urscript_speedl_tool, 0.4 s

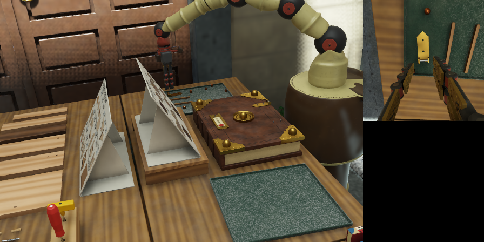R -130 784 1934, 0 100 0, 31 0 -95, 42. Base. Camera 1720, -3 46 89, 100 7 0

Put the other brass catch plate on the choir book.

speedl(in_tool([-0.001, 0.000, 0.069, 0.00, 0.00, 0.00]), a=5)
rq_move(174)
set_base([0.000, 0.000, 0.000])
